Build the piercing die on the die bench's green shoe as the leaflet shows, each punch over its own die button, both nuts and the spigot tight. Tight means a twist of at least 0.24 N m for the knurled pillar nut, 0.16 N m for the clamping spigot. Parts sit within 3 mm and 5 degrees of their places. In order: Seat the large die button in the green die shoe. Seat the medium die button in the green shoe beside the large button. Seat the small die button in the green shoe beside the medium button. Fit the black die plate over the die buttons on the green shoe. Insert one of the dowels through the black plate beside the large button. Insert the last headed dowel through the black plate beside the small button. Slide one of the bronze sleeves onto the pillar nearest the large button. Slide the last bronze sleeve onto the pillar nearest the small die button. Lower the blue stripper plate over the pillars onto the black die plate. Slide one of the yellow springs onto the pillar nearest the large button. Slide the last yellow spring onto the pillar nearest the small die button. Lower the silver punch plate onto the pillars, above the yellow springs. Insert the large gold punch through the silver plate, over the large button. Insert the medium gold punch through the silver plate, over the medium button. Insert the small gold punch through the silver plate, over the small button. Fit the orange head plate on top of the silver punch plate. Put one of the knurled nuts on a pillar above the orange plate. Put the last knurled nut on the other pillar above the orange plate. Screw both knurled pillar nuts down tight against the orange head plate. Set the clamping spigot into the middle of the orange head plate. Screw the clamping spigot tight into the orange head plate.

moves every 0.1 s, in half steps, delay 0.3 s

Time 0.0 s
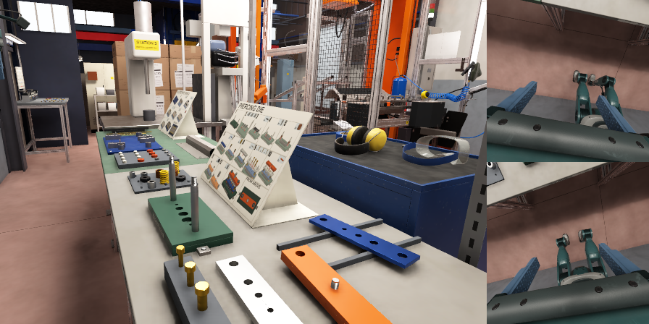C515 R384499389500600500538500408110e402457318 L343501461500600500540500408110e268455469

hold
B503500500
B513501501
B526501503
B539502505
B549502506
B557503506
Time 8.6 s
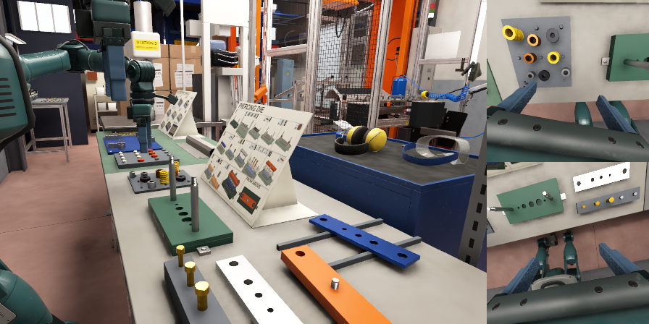C515 R453507377500600500543500410110e467470307 L432550481500600500520500402110e367483516

L501544502501498502460
L501544502500498500460
L501544502500500500466
L501544502500500500500
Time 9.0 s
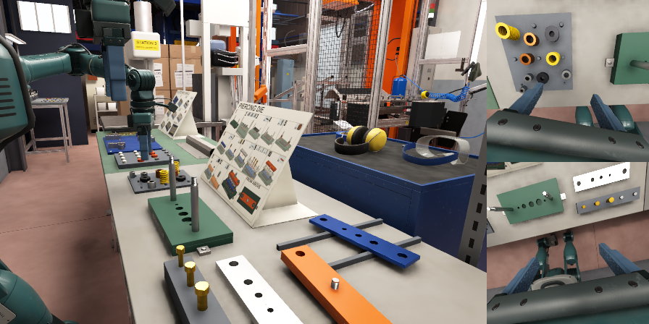C515 R453507377500600500543500410110e467470307 L432557481500600500520500402083e368486516

L500540500
L500532500
L498518501
L501506502
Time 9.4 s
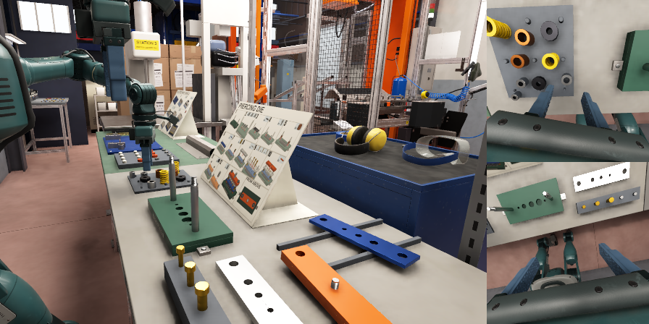C515 R453507377500600500543500410110e467470307 L432567482499600501520501402047e370490516

hold
hold
L505514504e506496499
L510528508502498499500e512502497
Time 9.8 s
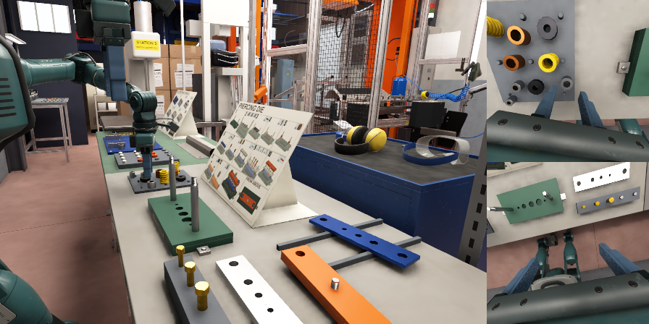C515 R453507377500600500543500410110e467470307 L432571482500600501521501402040e370492516

L507536507
L502536503
L501522502
hold
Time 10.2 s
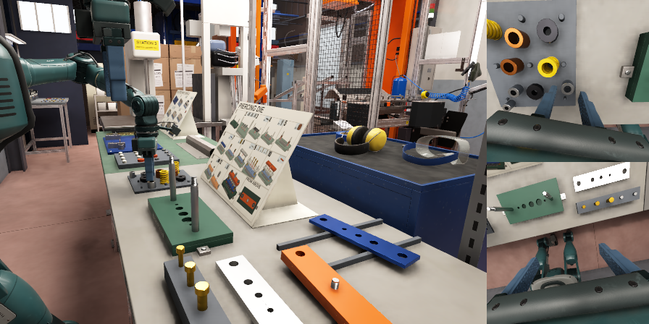C515 R453507377500600500543500410110e467470307 L433575483500600502521501402040e372492516

hold
L499500498500500500472
hold
hold
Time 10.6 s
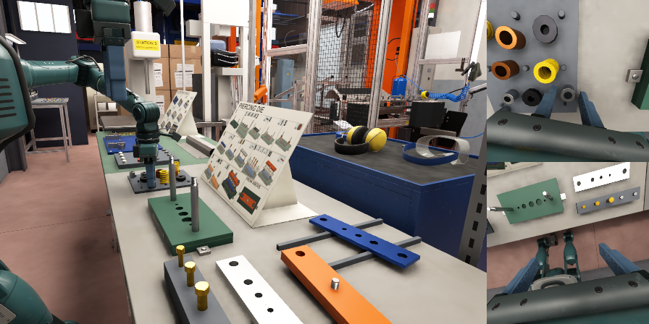C515 R453507377500600500543500410110e467470307 L433579483500600502521502402040e373494516

hold
L500498500
L500482500
L501462497500502500500
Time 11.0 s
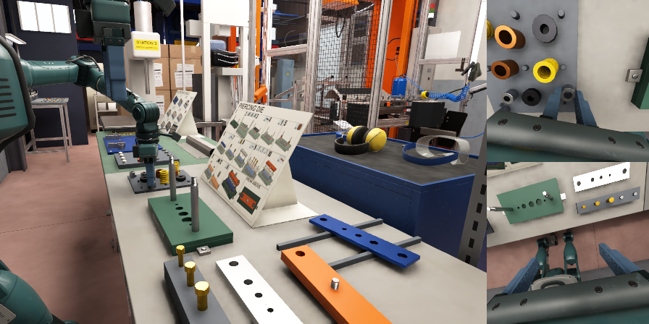C515 R453507377500600500543500410110e467470307 L433579483500600502521502402025e373494516

L500442481500508500500
L499434461500514500500
L497450427501518502500
L497474401501518502500e557478479
